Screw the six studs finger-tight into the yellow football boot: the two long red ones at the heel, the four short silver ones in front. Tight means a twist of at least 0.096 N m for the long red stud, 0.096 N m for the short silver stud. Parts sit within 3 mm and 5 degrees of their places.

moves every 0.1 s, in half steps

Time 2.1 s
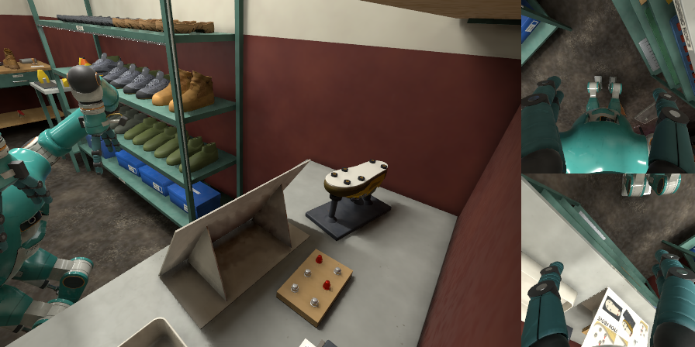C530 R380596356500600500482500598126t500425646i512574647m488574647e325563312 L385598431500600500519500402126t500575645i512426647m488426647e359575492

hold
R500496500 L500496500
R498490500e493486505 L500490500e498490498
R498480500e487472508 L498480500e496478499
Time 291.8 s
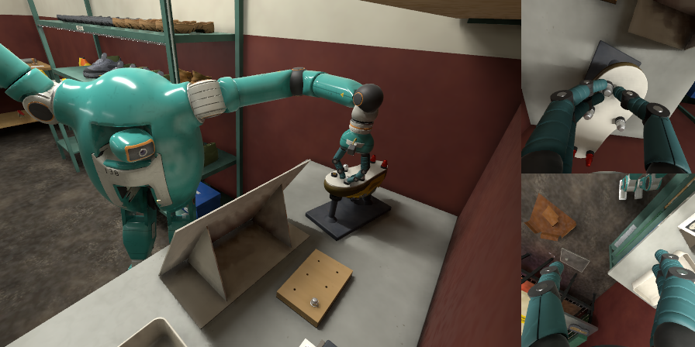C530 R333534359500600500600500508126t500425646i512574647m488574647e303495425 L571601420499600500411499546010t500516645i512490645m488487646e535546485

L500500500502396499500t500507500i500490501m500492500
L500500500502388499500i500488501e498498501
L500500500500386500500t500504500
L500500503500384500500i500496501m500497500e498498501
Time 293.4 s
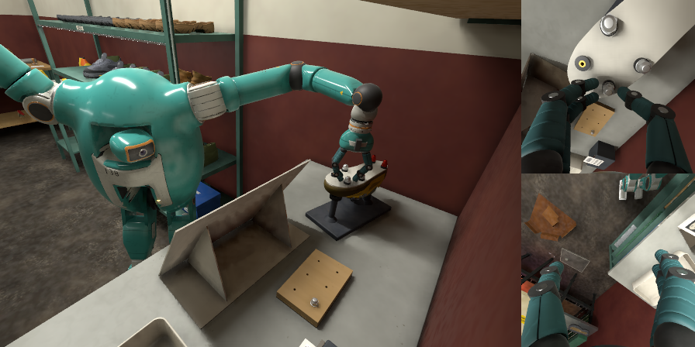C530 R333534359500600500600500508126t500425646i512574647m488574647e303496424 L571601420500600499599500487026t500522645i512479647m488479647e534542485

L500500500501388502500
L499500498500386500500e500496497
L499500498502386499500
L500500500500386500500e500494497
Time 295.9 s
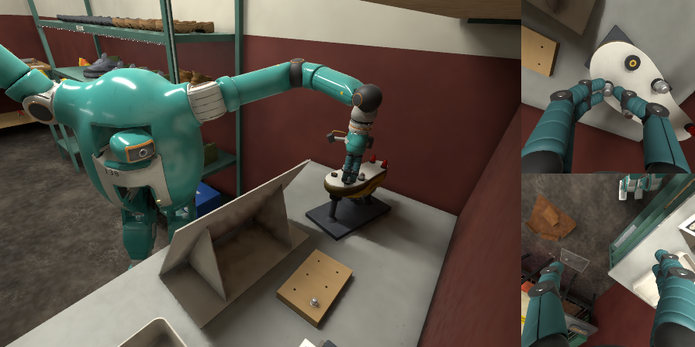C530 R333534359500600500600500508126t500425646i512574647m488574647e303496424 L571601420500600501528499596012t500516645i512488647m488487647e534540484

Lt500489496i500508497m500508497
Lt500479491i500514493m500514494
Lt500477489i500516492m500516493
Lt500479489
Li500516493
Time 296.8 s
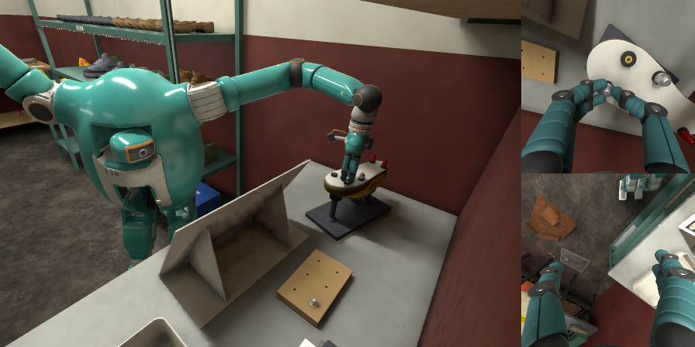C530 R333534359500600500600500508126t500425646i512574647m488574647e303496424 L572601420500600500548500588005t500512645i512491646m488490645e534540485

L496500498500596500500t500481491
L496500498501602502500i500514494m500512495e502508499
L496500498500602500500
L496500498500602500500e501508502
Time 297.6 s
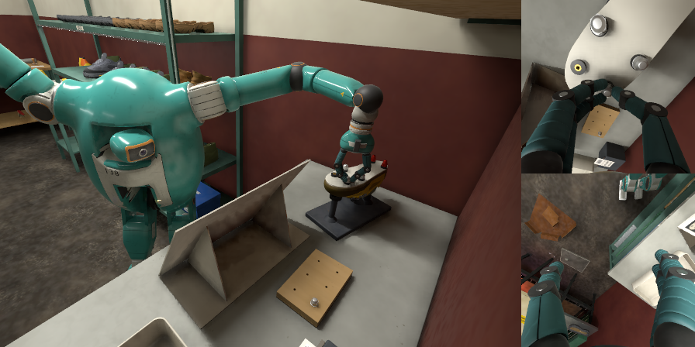C530 R333534359500600500600500508126t500425646i512574647m488574647e303496424 L572601420500600500590500457005t500513645i512491646m488491645e534542485

L496500501500604500500
L496500501500602500500i500511495m500509496e500506503
L496500501500602500500
L494500502500602500500e500508503
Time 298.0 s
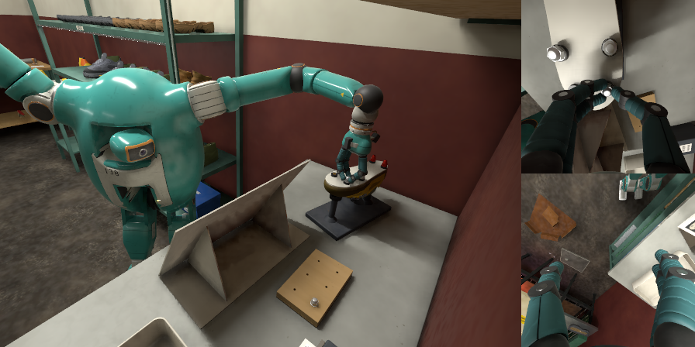C530 R333534359500600500600500508126t500425646i512574647m488574647e303496424 L572601419500600500535500406005t500513645i512491646m488490646e535543485

L495500504500592500500
L495500504498574501500
L498500504500560503500e500506503
L498500504501558502500
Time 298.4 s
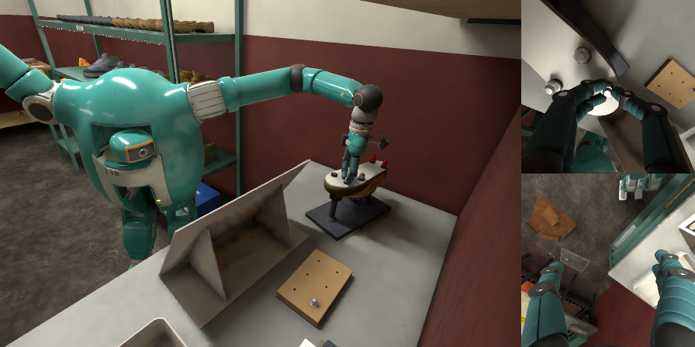C530 R333534359500600500600500508126t500425646i512574647m488574647e303496424 L571601419499600499477499403005t500513645i512491646m488490646e535544485

L498500504500556500500
L498500504500556500500
L498500504500556500500e500508503
L498500504500558500500
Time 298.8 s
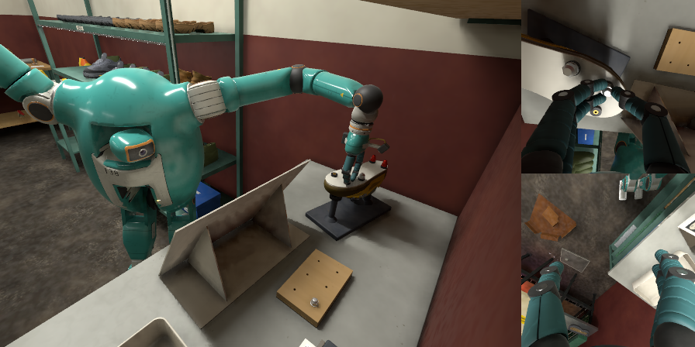C530 R333534359500600500600500508126t500425646i512574647m488574647e303496424 L571601419500600500439500421005t500513645i512491646m488490646e535545485

L500500503501558502500
L500500503501556502500
L500500503500556500500e500508503
L500500503498556501500
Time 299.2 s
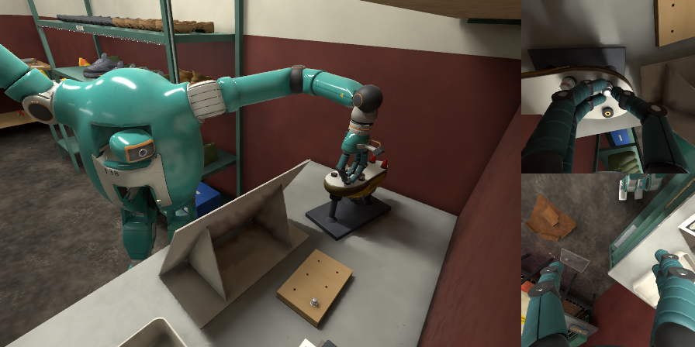C530 R333534359500600500600500508126t500425646i512574647m488574647e303496424 L571601420500600500411500454005t500512645i512490646m488490646e535545485

L501500502498548501500
L501500502500532500500
L501500502500522500500
L500500500500496500500t500484492i500514494
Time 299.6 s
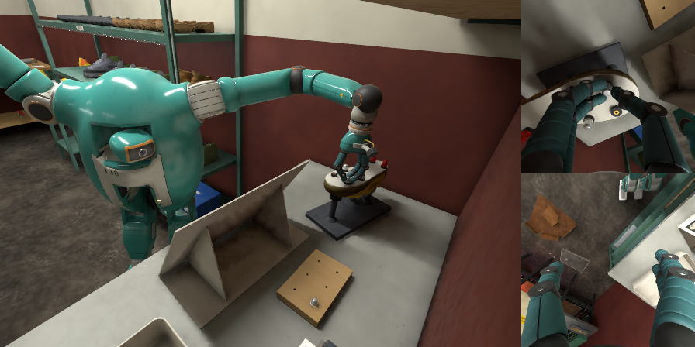C530 R333534359500600500600500508126t500425646i512574647m488574647e303496424 L571601420500600500402500480005t500512645i512490646m488490646e535545485

hold
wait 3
L500498500t500489495i500510496m500506498
L500494500t500497499i500503499m500502499
L500480500t500501500i500499500m500499500
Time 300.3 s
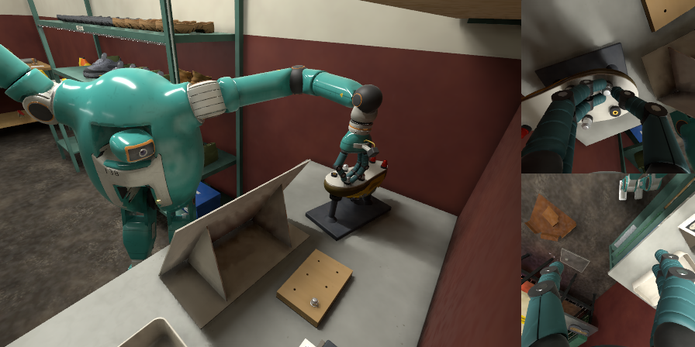C530 R333534359500600500600500508126t500425646i512574647m488574647e303496424 L571601420500600500403500474005t500512645i512490647m488490646e535545485

L499466498t500502500i500498500m500498500
L498454488t500504500i500495500m500495500
L501448473500498500500t500509500i500489500m500490500e511492473
L500460440m500491500e518486446
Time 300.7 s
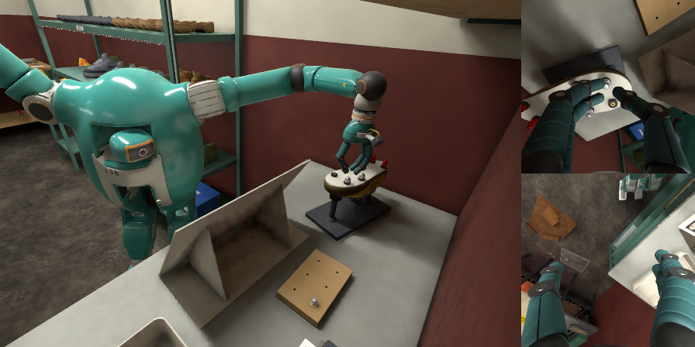C530 R333534359500600500600500508126t500425646i512574647m488574647e303496424 L571593418500600500403500474011t500515645i512487646m488487646e536543482

L496474410500498500500t500506501m500493501e521476422
L491490398500498500500
L488498398500496500500
L481502402
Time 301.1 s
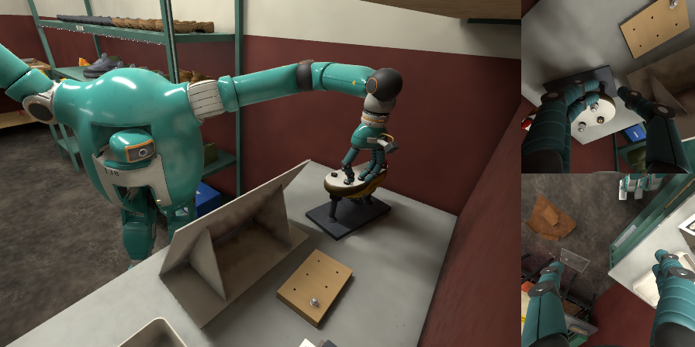C530 R333534359500600500600500508126t500425646i512574647m488574647e303496424 L569588396499600500404499472026t500522646i512479646m488479646e539537464

L474500402
L469502409499498498500
L467506413
L461516415500498500500
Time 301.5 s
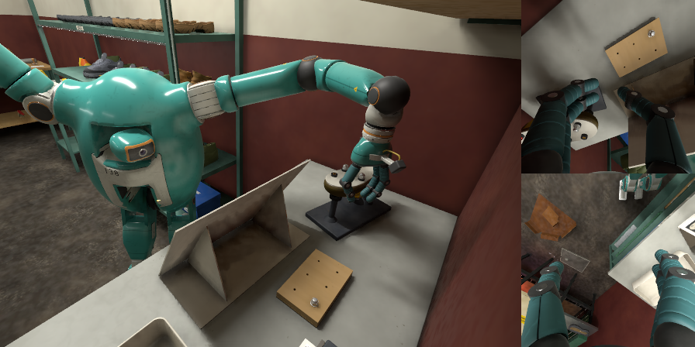C530 R333534359500600500600500508126t500425646i512574647m488574647e303496424 L562589375500600500404500471026t500522646i512479646m488479647e539533446

L458526415
L452538420497498500500
L447548427497498500500e486498436
L449558436500498500500e481502440
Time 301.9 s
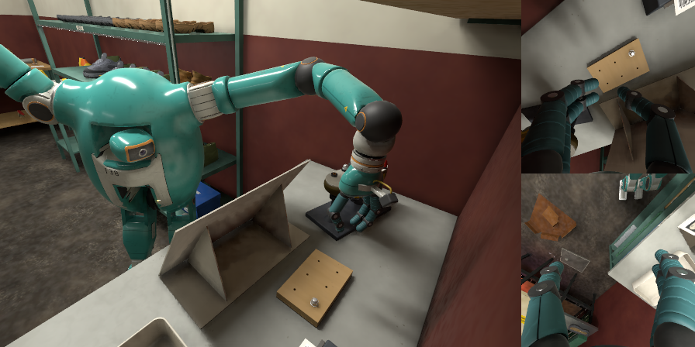C530 R333534359500600500600500508126t500425646i512574647m488574647e303496424 L552597358500600500405500469026t500522646i512479646m488479647e536532430

L453566443e483510442
L456576456497498500500
L462582467
L471580475500498500500
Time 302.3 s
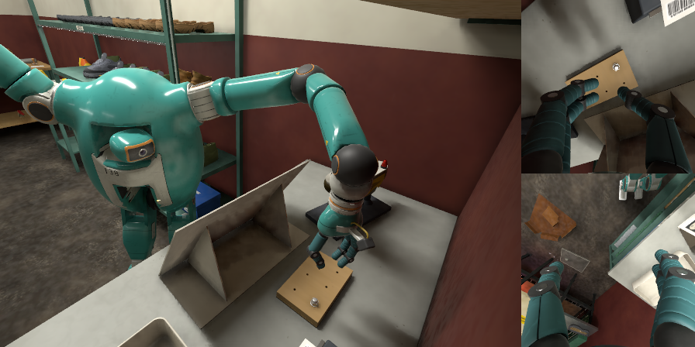C530 R333534359500600500600500508126t500425646i512574647m488574647e303496424 L542614347500600500405500468026t500522646i512479646m488479647e533536419

L482576481500496500500
L491564486
L496548493
L497532497
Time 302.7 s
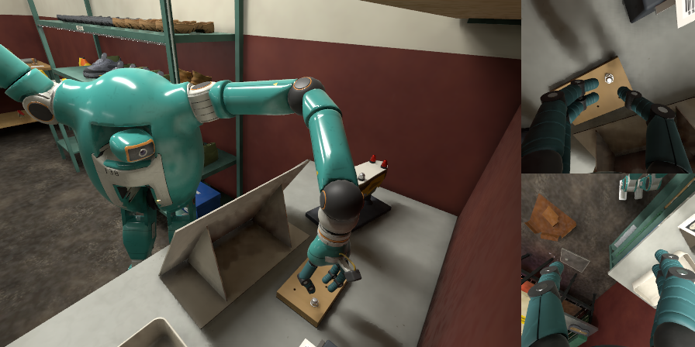C530 R333534359500600500600500508126t500425646i512574647m488574647e303496424 L539627344500600500406500466026t500522646i512479646m488479647e531542413

L499522498500498500500
L499512498
L497504500
hold
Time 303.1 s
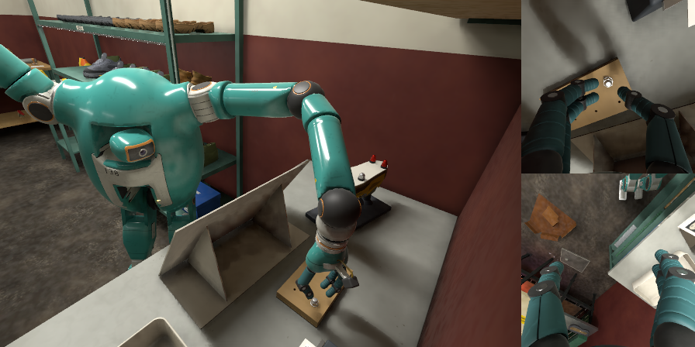C530 R333534359500600500600500508126t500425646i512574647m488574647e303496424 L539631344500600500406500466026t500522646i512479646m488479647e531543412

hold
hold
L500508503
L498518504
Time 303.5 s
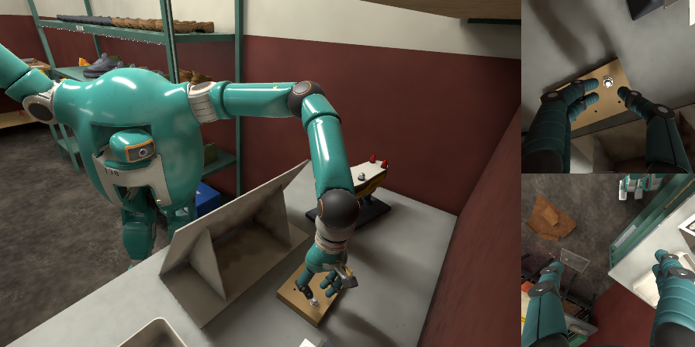C530 R333534359500600500600500508126t500425646i512574647m488574647e303496424 L539632344500600500406500466026t500522646i512479646m488479647e531543412

L497528505
L495532507
L495530504e498506494
L497524500e495504491
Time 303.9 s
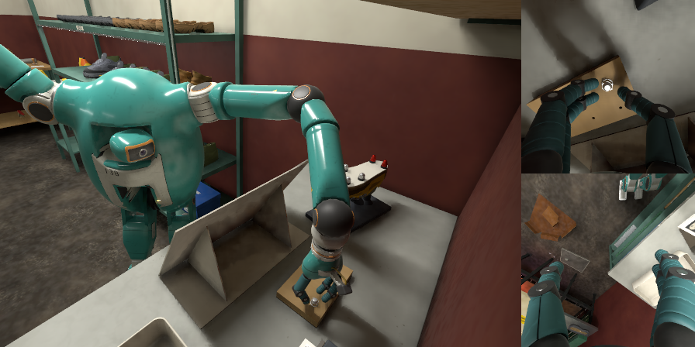C530 R333534359500600500600500508126t500425646i512574647m488574647e303496424 L538639345500600500406500466026t500522646i512479646m488479647e531545411

L499516498
L500508500
L500506500
hold
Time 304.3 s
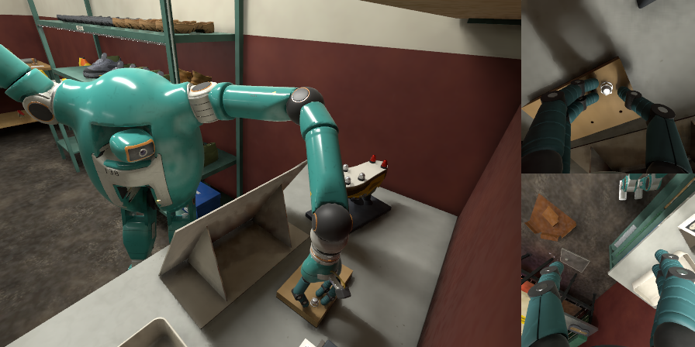C530 R333534359500600500600500508126t500425646i512574647m488574647e303496424 L538641345500600500406500466026t500522646i512479646m488479647e530546410

hold
hold
L503500497t500494500i500504500m500505500
L505500496
Lt500494500i500504500m500505500
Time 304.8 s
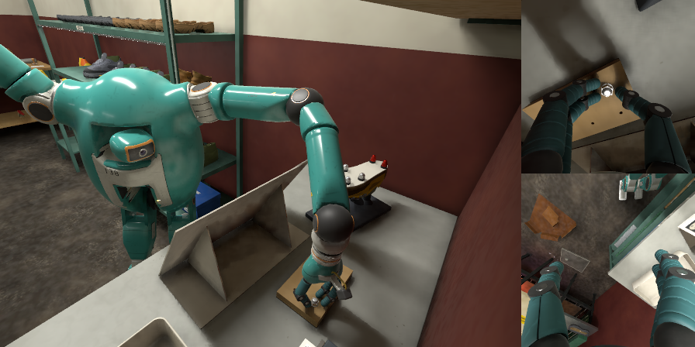C530 R333534359500600500600500508126t500425646i512574647m488574647e303496424 L538641344500600500406500466018t500517646i512482646m488483647e530547409

L503500500t500494500i500505500m500505500
Lt500494500m500505500
Lt500494500i500504500m500505500
Lt500500499i500505500m500505500
